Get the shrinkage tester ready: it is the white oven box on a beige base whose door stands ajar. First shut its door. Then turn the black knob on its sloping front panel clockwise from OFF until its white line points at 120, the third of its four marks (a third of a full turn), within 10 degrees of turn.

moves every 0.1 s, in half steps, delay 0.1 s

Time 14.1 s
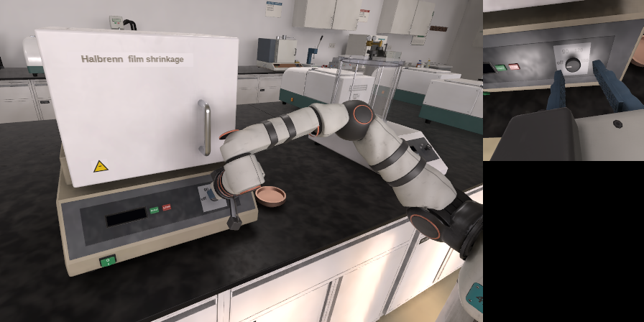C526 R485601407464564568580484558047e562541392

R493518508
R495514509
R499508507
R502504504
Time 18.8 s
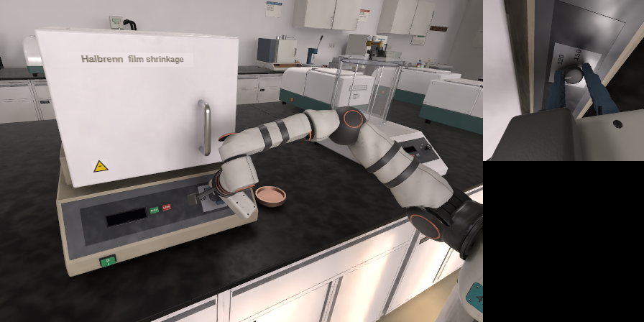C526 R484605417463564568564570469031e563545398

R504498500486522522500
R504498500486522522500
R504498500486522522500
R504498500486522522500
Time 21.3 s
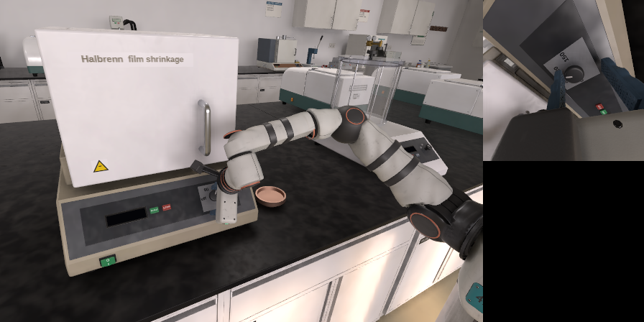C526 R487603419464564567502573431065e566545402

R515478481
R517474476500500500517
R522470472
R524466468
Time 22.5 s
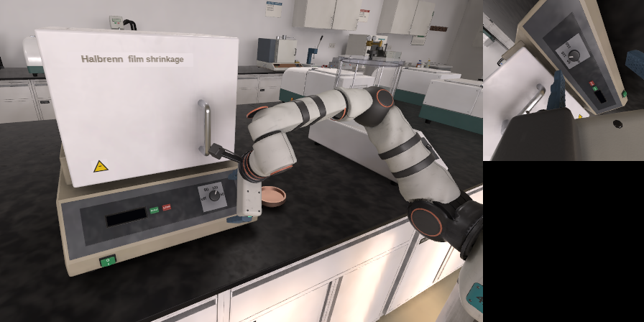C526 R500586403464565567502573431096e575533398

R500498500
hold
hold
hold
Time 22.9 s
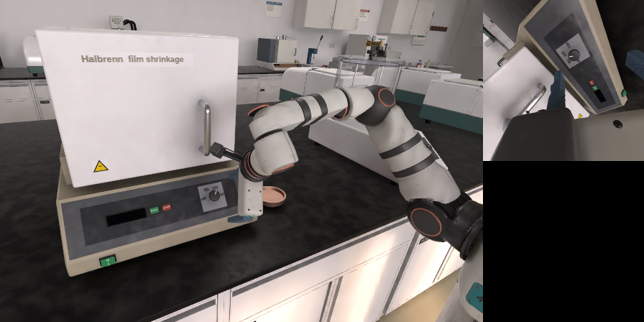C526 R500586403464565567502573431096e575533398

hold
hold
hold
hold
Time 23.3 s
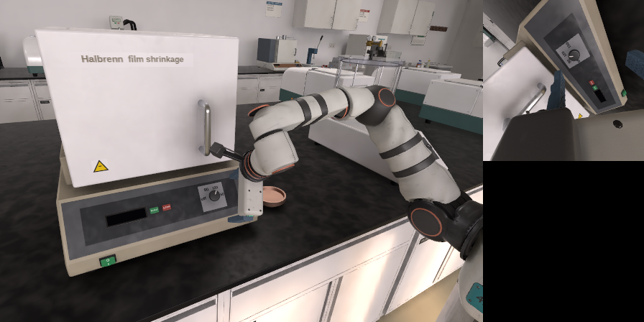C526 R500586403464565567502573431096e575533398

hold
hold
hold
hold
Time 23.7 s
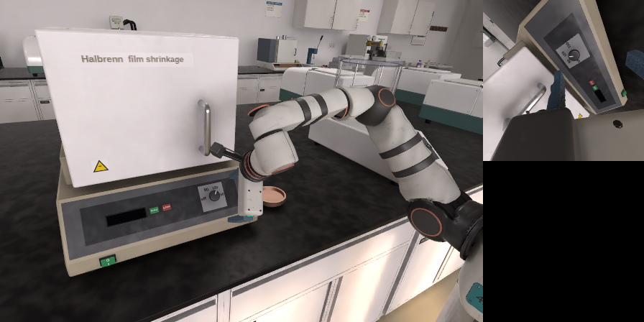C526 R500586403464565567502573431096e575533398

done
